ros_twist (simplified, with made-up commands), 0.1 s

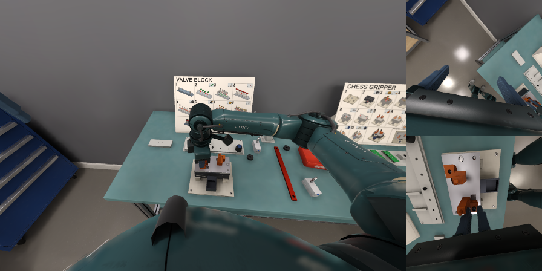R 399 -59 962, 0 0 -100, -100 8 0, 15. L 403 401 1209, 24 8 -97, 34 -94 0, 110. Base. Head -10 45. Camera 109 -14 1396, 70 -12 -71, -17 -98 0

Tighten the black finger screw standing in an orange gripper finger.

right_twist: {linear: {x: -0.004, y: -0.007, z: -0.001}, angular: {x: -0.02, y: -0.01, z: 2.22}}
right_gripper: {position: 0.024}
left_twist: {linear: {x: 0.000, y: 0.000, z: 0.000}, angular: {x: 0.00, y: 0.00, z: 0.00}}
left_gripper: {position: 0.110}
cmd_vel: {linear: {x: 0.000, y: 0.000}, angular: {z: 0.00}}
head: {pan: 0.00, tilt: 0.00}
